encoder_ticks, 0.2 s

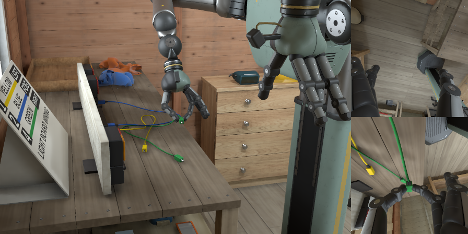R joints 100 60 -115 137 -44 -3 -2, 372 -108 101, 5 51 -86, -96 26 10, 7, tips 0 -14 143, 23 80 145, 0 11 145, -23 78 145. L joints -6 145 -5 108 -53 47 -145, 435 469 325, 0 0 -100, 0 -100 0, 126, tips 0 76 145, 23 -101 130, 0 -74 147, -23 -101 130. Torso joints 730. Base. Camera 889 1013 541, -38 -86 -34, -92 40 1
3184,2736,734,3609,1544,2015,2023,7,0,-14,143,23,80,145,0,11,145,-23,78,145,1976,3703,1989,3280,1441,2579,400,126,0,76,145,23,-101,130,0,-74,147,-23,-101,130,730,0,0,2048

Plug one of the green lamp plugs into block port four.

3187,2792,735,3630,1537,2004,2069,0,0,5,134,23,79,145,0,-19,128,-23,78,145,1975,3703,1989,3280,1442,2579,400,126,0,76,145,23,-103,129,0,-74,147,-23,-103,129,730,0,0,2048
